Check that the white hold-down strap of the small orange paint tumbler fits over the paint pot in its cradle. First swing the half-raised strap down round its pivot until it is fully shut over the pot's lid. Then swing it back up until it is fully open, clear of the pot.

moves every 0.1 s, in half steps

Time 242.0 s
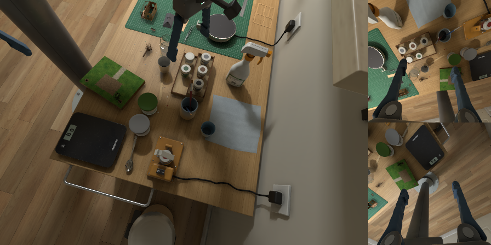C570 R403592309500600500429500430124e333547267 L513606346500600500429500430124e505557428

L500500500500500500460
L493502486499498498460
L479504465495494493460
L463506437494488489500
L450508414490482484460
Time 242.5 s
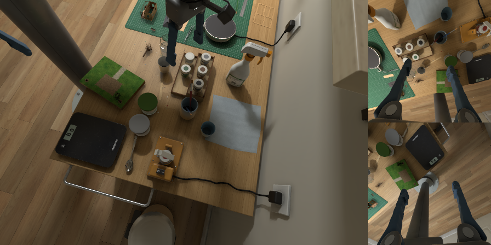C570 R403592309500600500429500430124e333547267 L509606340504600498432501427087e505557424

L442510395489480481460
L439512388488478479460
L437514387486478479500
L439516386486478479500e469508399
L441518385486478479500e461510395
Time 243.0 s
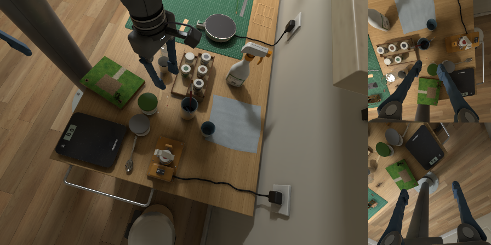C570 R403592309500600500429500430124e333547267 L497609317519598492445504417044e501557405

L442520385486478479500e453512391
L444524384486478479500
L445528386486478479500
L449534386486480479500
L456540386486480479500
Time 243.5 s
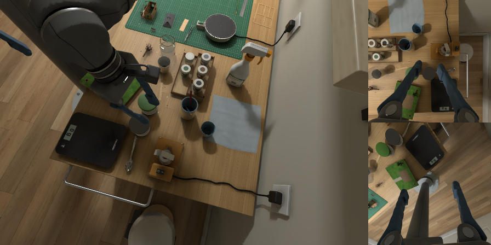C570 R403592309500600500429500430124e333547267 L485615293534593489459504409044e489559382

L467552389486478479500
L480566395486478477500
L495572415486480479500
L509568442490486482500
L515550469492490488500
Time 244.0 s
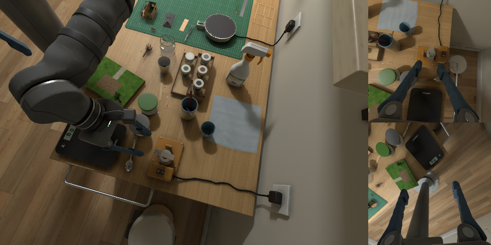C570 R403592309500600500429500430124e333547267 L482627275547587488473501404044e471566364

L512530487
L507512495
hold
hold
hold
L511516496500502500500
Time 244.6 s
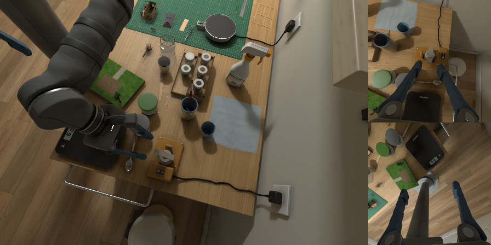C570 R403592309500600500429500430124e333547267 L484630274550585487475500403044e470568363

L521532493
L532550489500502500500
L535558490
L533554491
L527546493
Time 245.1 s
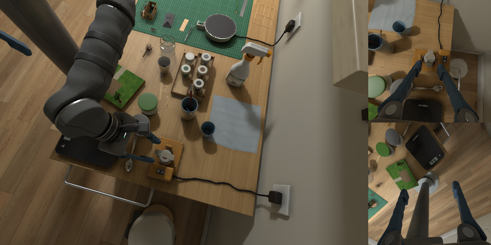C570 R403592309500600500429500430124e333547267 L489638272550586487474500403044e467573363

L517532494
L511518496
hold
L502504499
hold
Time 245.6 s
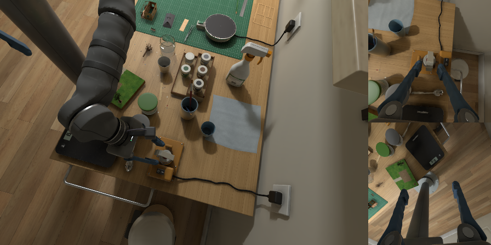C570 R403592309500600500429500430124e333547267 L492643271550586486474500404044e466575362

L500500500500500500470
L500500500
hold
hold
hold
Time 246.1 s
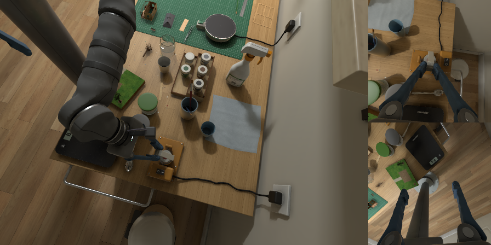C570 R403592309500600500429500430124e333547267 L492644271550586486474500404017e466575362

hold
hold
L499500498500500500495
hold
hold
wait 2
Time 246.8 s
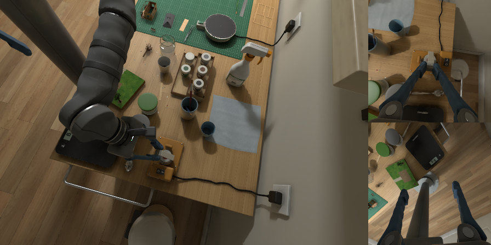C570 R403592309500600500429500430124e333547267 L492644271550586486474500404017e466575362

L496506501499500496500
L492514503497502491500
L489526504494502483500
L489536504495500479500
L492540503494500477500
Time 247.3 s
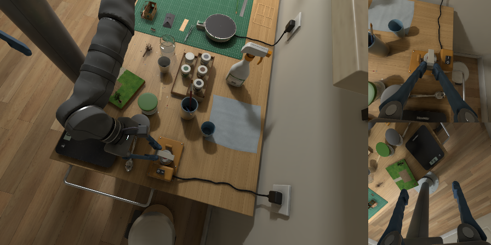C570 R403592309500600500429500430124e333547267 L491648272558580484473500404017e466577363

L496542501494500477500
L500536500495500479500
L502528499495500485500
L502520499497500491500
L503512501498500494500
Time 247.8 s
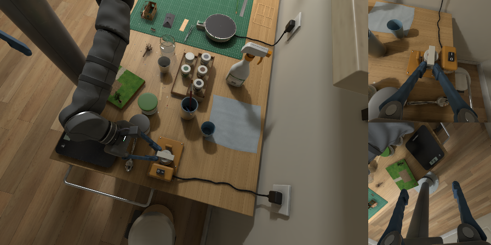C570 R403592309500600500429500430124e333547267 L491654272567571481473500404017e463583362

L503508501
hold
hold
hold
L498494501501500504500
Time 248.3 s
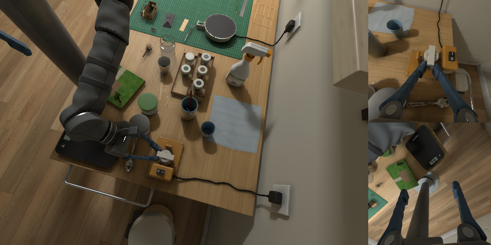C570 R403592309500600500429500430124e333547267 L491655272568571481473500404017e462583362

L496486501503500508500
L496474499505500513500e515474499
L498462501505500520500
L506452498507500527500
L511446496509500531500
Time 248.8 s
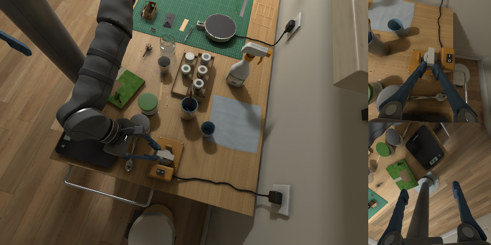C570 R403592309500600500429500430124e333547267 L491649272558580484473500404017e465579363

L523440494
L535440490
L546446486499500498500
L554456485497500491500
L554468485497500486500
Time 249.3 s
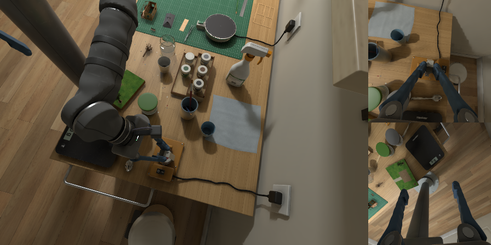C570 R403592309500600500429500430124e333547267 L499638270554583485474500404018e467573362

L550478485497500486500
L538486489498500488500
L528492490
hold
hold
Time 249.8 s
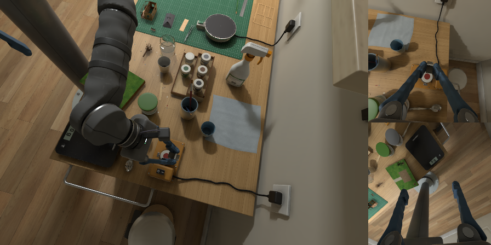C570 R403592309500600500429500430124e333547267 L505636268559579484473500404017e465572360

hold
hold
L500500500500500500500
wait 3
L500500500
hold
hold
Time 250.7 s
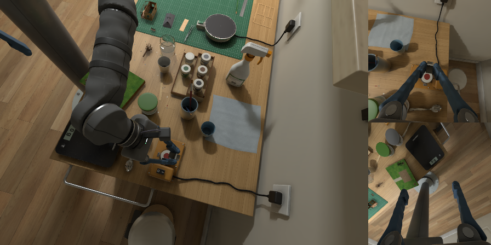C570 R403592309500600500429500430124e333547267 L506636268559579484473500404017e465572361

hold
L500500500500500500540
L500500500500500500540
L499500498500500500540
L499498498500500500540
L497500499500500500539
hold
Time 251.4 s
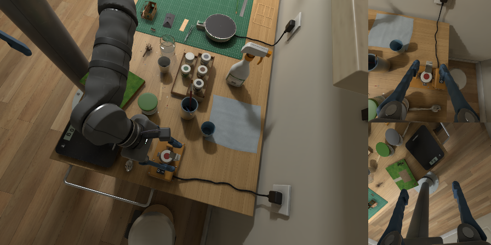C570 R403592309500600500429500430124e333547267 L505636267559579484473500404058e465572361

hold
L492486503499500498500
L479466507
L458436513
L438414517
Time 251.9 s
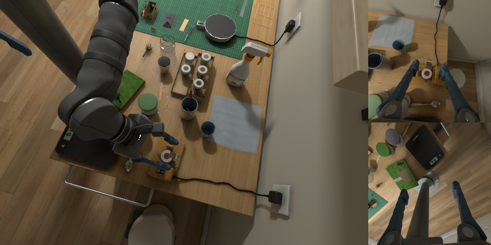C570 R403592309500600500429500430124e333547267 L502632268559579483473500404060e468570362

L429402521
L426402520e515450505
L445422517
L465454510
hold
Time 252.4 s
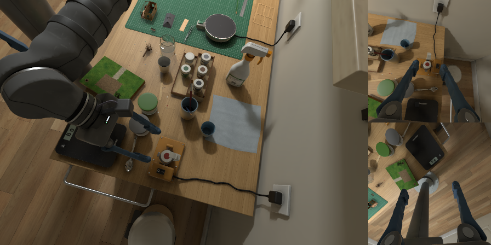C570 R403592309500600500429500430124e333547267 L490614272559579483473499404060e472562364

hold
hold
hold
hold
hold
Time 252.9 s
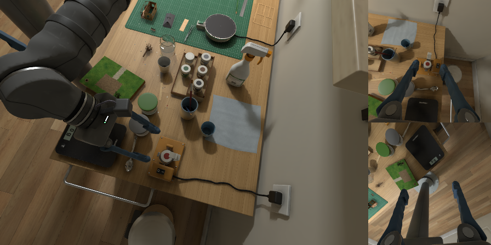C570 R403592309500600500429500430124e333547267 L489614272559579483473500404060e471562364

hold
hold
hold
hold
hold
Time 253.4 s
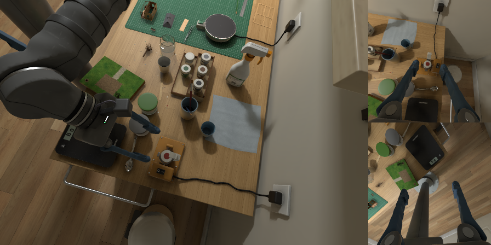C570 R403592309500600500429500430124e333547267 L489614272559579483473500404060e471562364

done
